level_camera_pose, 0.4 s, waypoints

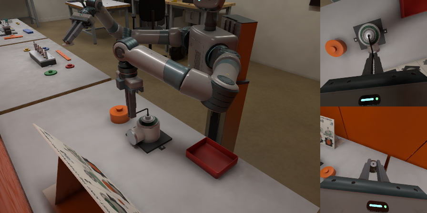R -470 336 1191, -44 56 -70, -85 0 53, 22. L -110 507 769, 1 100 -1, 55 -2 -84, 5. Base. Camera 665, 0 52 85, 100 0 0
R382584548456556430415500553022 L473627442501600499555498416005 B500500500

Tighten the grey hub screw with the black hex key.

R382584548456556429415500553000 L468628450500600500518500402000
